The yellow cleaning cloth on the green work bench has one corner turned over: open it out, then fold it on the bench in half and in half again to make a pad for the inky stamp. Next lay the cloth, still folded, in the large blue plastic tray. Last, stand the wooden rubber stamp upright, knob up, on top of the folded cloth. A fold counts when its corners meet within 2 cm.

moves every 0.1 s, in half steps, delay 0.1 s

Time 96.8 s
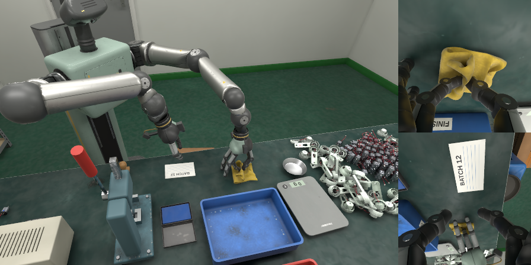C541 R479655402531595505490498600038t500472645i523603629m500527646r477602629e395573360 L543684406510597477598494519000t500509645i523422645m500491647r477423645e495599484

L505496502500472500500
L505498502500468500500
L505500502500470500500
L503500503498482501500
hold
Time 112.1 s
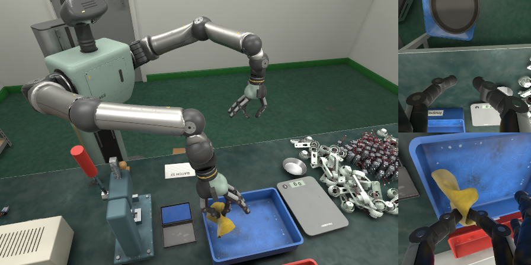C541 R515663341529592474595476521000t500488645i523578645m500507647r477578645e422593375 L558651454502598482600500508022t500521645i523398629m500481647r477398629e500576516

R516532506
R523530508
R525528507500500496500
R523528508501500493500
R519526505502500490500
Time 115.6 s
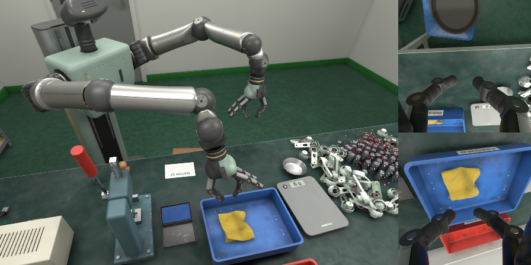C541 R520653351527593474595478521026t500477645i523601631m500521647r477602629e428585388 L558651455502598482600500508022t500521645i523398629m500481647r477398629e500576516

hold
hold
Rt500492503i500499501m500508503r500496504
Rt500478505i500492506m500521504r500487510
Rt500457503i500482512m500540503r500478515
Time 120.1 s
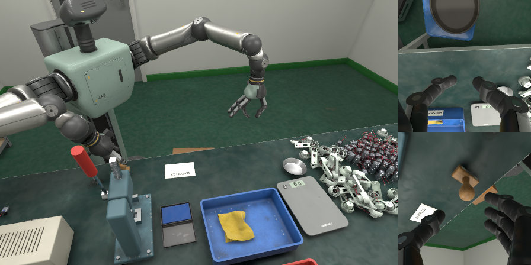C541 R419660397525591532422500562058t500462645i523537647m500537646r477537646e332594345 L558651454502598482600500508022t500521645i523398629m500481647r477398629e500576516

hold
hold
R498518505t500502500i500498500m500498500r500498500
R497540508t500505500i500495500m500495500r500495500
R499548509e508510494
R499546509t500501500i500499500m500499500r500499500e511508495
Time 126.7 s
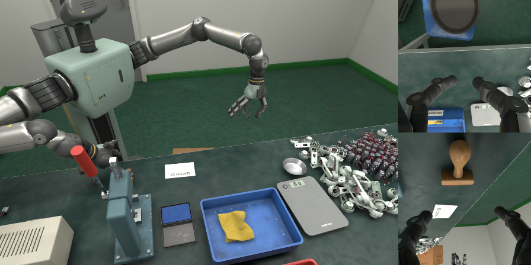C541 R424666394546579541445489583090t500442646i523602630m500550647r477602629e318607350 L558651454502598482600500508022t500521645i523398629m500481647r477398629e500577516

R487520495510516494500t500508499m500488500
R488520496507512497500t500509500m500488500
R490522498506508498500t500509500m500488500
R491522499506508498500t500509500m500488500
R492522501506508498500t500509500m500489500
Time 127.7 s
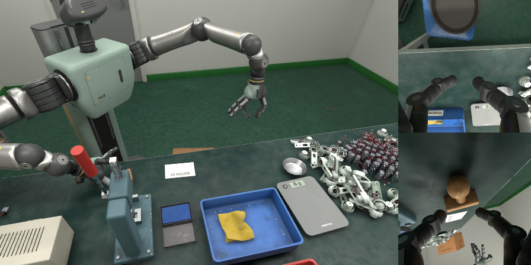C541 R419677392559569542461479590041t500465645i523602630m500523647r477602629e303615359 L558651454502598482600500508022t500521645i523398629m500481647r477398629e500577515

Rt500505499i500497502m500491497r500499501
Rt500502500i500501499m500501500r500500501
Rt500502499i500501499m500502500
Rt500506499i500500501m500496499r500498502
Rt500501500i500501499m500502501r500499500
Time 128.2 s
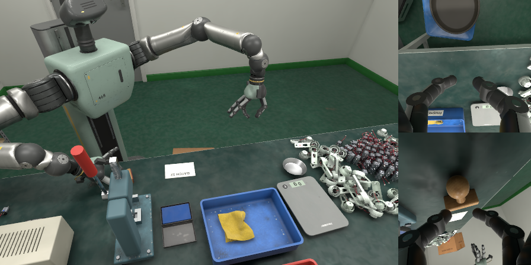C541 R420677392559570541461479590031t500472645i523602630m500521646r477603629e303615359 L558651454502598482600500508022t500521645i523398629m500481647r477398629e500577515

R501496502m500501500
Rt500501500i500501499m500505501r500502499
Rt500502500
hold
hold
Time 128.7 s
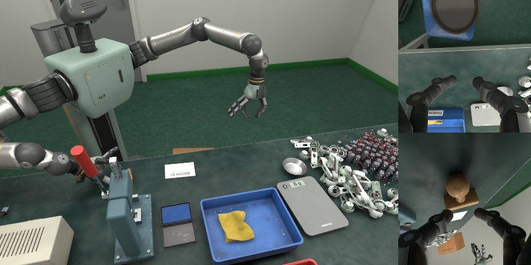C541 R420676392559570541461479590030t500475645i523603629m500522646r477603629e303615359 L558651454502598482600500508022t500521645i523398629m500481647r477398629e500577515

R501512502
R502526504
R502530504
R501524502
R501518502
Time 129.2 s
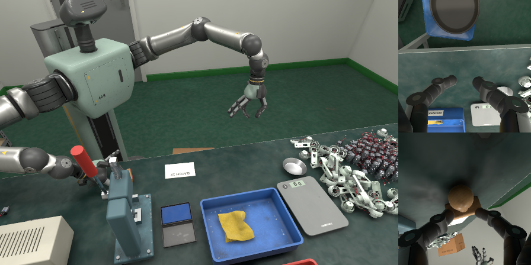C541 R420682392559570542461479590030t500476644i523603629m500523646r477603629e304614357 L558651454502598482600500508022t500521645i523398629m500481647r477398629e500577515

R502514504
R502508504
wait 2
Rm500499500
R498498501t500504500m500496500
hold
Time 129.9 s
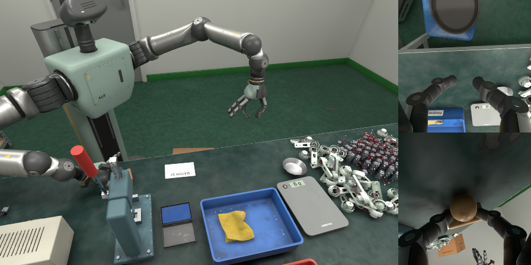C541 R421684392559570542461479590030t500476644i523603629m500523646r477603629e306614356 L558651454502598482600500508022t500521645i523398629m500481647r477398629e500577515

Rm500496500
Rt500504500m500496500
Rt500504500m500496500
Rm500496500
Rt500504500m500496500
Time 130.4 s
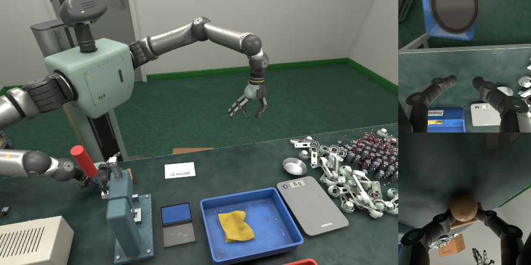C541 R421684392559570542461479590019t500481644i523603629m500517646r477603629e306614357 L558651454502598482600500508022t500521645i523398629m500481647r477398629e500577515

Rt500504500m500496500
Rm500501500
Rt500499500m500499500
Rt500503499i500498502m500492497r500498502
Rt500508497i500494505m500485494r500494505
Rt500512495m500481491
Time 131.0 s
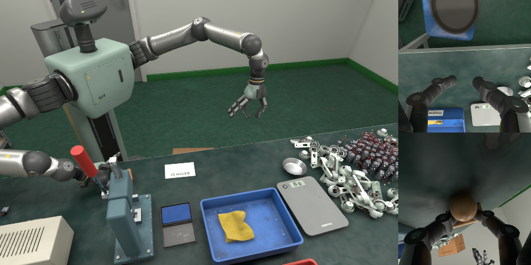C541 R421684392559570542461479590012t500484645i523602630m500514646r477602630e306614357 L558651454502598482600500508022t500521645i523398629m500481647r477398629e500577515

Ri500494505m500483492r500494505
Rt500512495i500494505m500483493r500494505
Ri500493505r500494505
R499492503i500493505r500493505
R499484503i500493504
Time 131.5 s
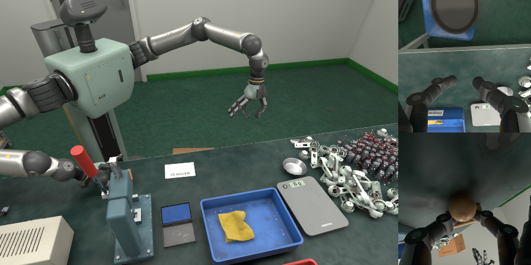C541 R421684392559570542461479590010t500485644i523592637m500512646r477593637e306614356 L558651454502598482600500508022t500521645i523398629m500481647r477398629e500577515

R503478503496498506500i500493504
R508474503491498515500i500493504r500497502
R513472505486496523500i500493504r500497502
R514472507486496528500
R509482505490498517500
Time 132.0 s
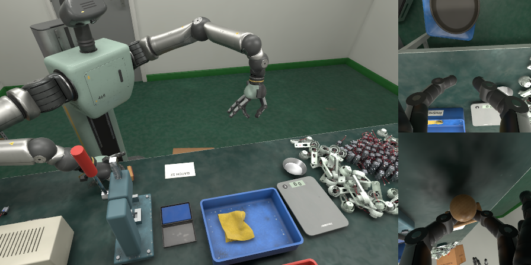C541 R422678393548579537461481590010t500485644i523582643m500512646r477587641e313611352 L558651454502598482600500508022t500521645i523398629m500481647r477398629e500577515

hold
hold
R498498501500500500500
R503498501500500504500
R515492505491498519500
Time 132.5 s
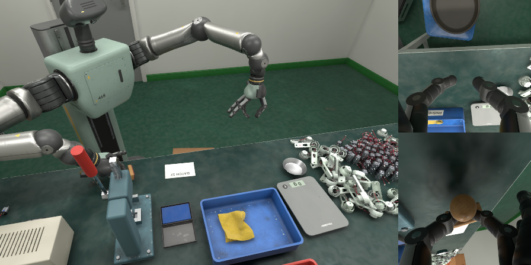C541 R423677393543583535462482591010t500485644i523580644m500512646r477586642e320608348 L558650454502598482600500508022t500521645i523398629m500481647r477398629e500577516

R529488507480496534500e644430461
R536486509475494543500e682410474
R536488509473494544500e685414497
R534490510475494543500e678426521
R535492511475494543500e677424545
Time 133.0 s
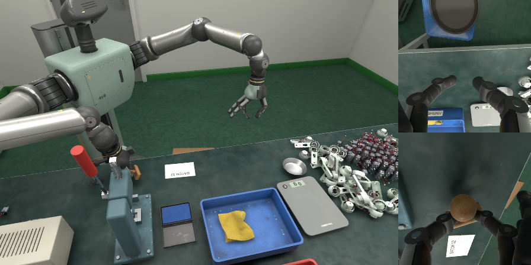C541 R430675394511598518463487592010t500485644i523580644m500512646r477586642e356591343 L558651454502598482600500508022t500521645i523398629m500481647r477398629e500577515

R533496512475494543500e669420573
R534500510475494543500e659426594
R534502508475494543500e652438614
R534504508474494541500e642456632
R534506508474494541500e632482644
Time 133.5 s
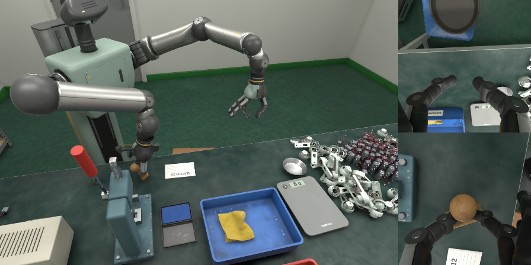C541 R439675396470595494462493592010t500485644i523580644m500512646r477586642e400571365 L558651454502598482600500508022t500521645i523398629m500481647r477398629e500576516

R531508507476494540500e624516647
R529510507477496538500
R526512506478496535500
R518512508485496526500e563552619
R509514505e529526570
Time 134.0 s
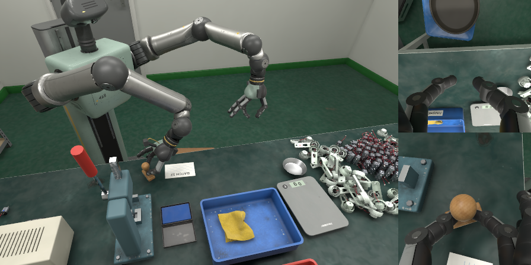C541 R447678397438574474460499592010t500485644i523580644m500512646r477586642e431576403 L558651454502598482600500508022t500521645i523398629m500481647r477398629e500577516

R497512499498498501500e509510522
R495510498e503506507
R497506499e503506507
Re502504506
hold
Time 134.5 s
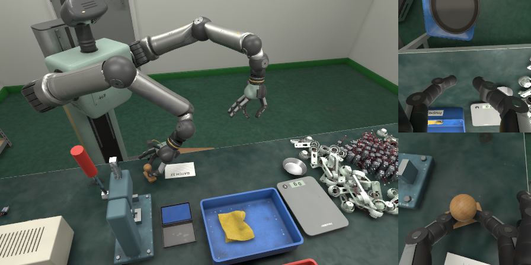C541 R448680397437573472459499591010t500485644i523580644m500512646r477586642e435579412 L558651454502598482600500508022t500521645i523398629m500481647r477398629e500577516

hold
R496500500
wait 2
R495500498
R492500497
hold
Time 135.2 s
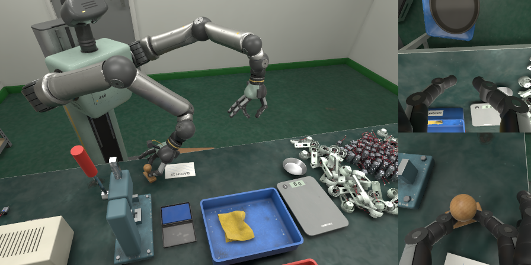C541 R448681397437573472459500591010t500485644i523580644m500512646r477586642e435579412 L558651454501598482600500508022t500521645i523398629m500481647r477398629e500576516

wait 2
R498500501
R497502499t500509497i500499500m500487495
Rt500503499m500495499
Rt500499500i500501500m500501500
Ri500501500
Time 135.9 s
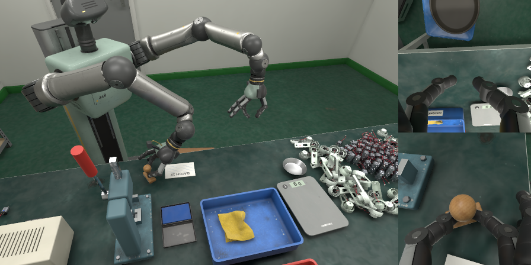C541 R447681397437573472459500591011t500485644i523579645m500513646r477586642e435579412 L558651454502598482600500508022t500521645i523398629m500481647r477398629e500576516

Rt500499500
Rm500501500
Rt500497500m500503500
Rt500492500i500507496m500508500r500505496
Rt500488500i500512493m500511500r500508494
Rt500489500i500513492m500511500r500509493
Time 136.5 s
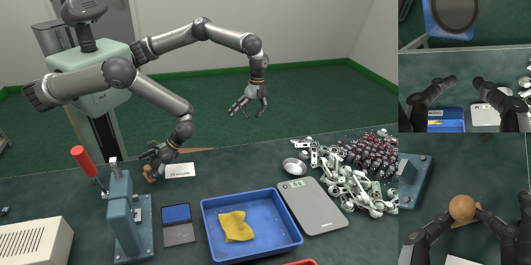C541 R447681397437573472459500591022t500479645i523583643m500519646r477588641e435579412 L558651454502598482600500508022t500521645i523398629m500481647r477398629e500576516

Rt500493500i500511492r500512491
Ri500509493
R496500500499502498500i500509493r500507494
R496498500499510487500
R493496499498516475500
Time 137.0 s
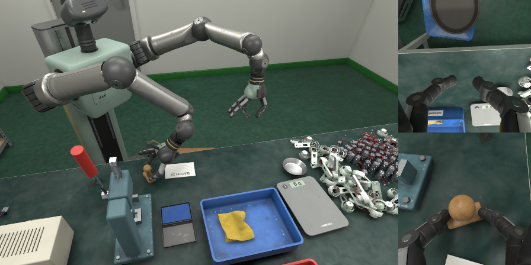C541 R447681397438573473461501592040t500471645i523600631m500528646r477601631e435579411 L558651454501598482600500508022t500521645i523398629m500481647r477398629e500576516

R491494495498520470500i500501499
R492492497498520470500
R496492500498520468500
R494494500498522468500i500501499
R493494499498522470500
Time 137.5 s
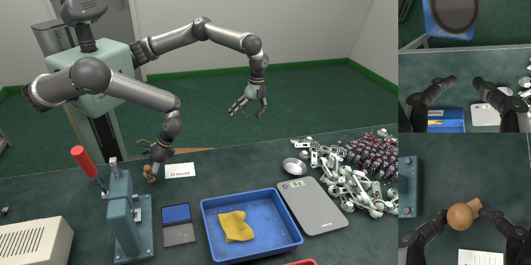C541 R447680397457588481480511597040t500470645i523602630m500528646r477602629e423571390 L558651454501598482600500508022t500521645i523398629m500481647r477398629e500576516

R492496497498520470500
R493498499498520470500
R494498500497520471500e454488458
R494498500497520471500
R494496500498520470500
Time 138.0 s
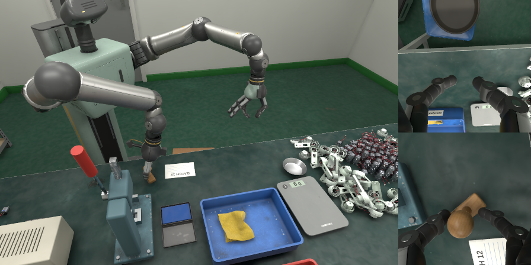C541 R446680396480597485504516599040t500470645i523603629m500528646r477602629e410568375 L558651454501598482600500508022t500521645i523398629m500481647r477398629e500577516

R494498500498520468500
R493500499496520469500
R494498500498520470500
R494498500498520470500
R494500500496520469500
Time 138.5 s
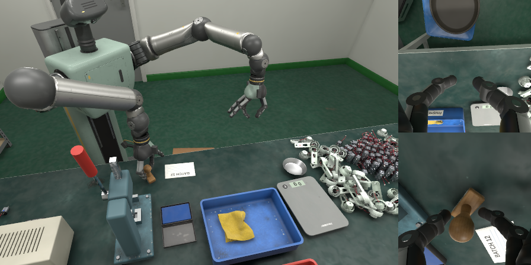C541 R445679396505599484528514595040t500470645i523603629m500528646r477602629e398567366 L558651454501598482600500508022t500521645i523398629m500481647r477398629e500577516

R494500500496520469500t500501500m500499500
R494500502498520470500
R494500502498520470500t500504499i500498501m500494499r500499501e493502494
R494500502497520471500t500501500i500499500m500499500r500501500
R494500502497518471500i500501500m500499500
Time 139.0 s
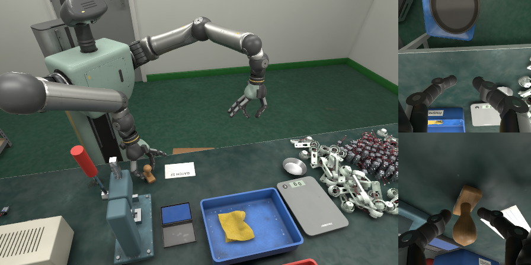C541 R445680396530593478549505587036t500472644i523601630m500525646r477602629e394568362 L558651454502598482600500508022t500521645i523398629m500481647r477398629e500577516

R496500502499512483500t500505499i500499501m500493498r500498502
R498500501500504494500t500501500i500501499m500499500r500499500
Rt500502500m500498500
Rt500506499i500498502m500492498r500497502
Rt500500501i500501500m500502501r500502499
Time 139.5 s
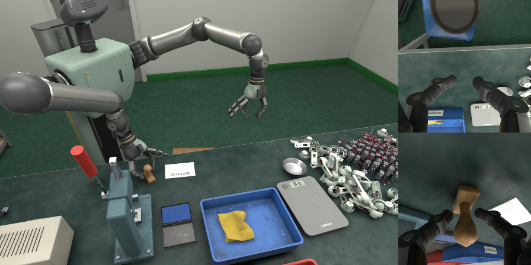C541 R445680397538589475555500583031t500474644i523602629m500522646r477601630e395569363 L558651454502598482600500508022t500521645i523398629m500481647r477398629e500577516

Rr500501500
Rr500502499
R500496500
hold
R498498501
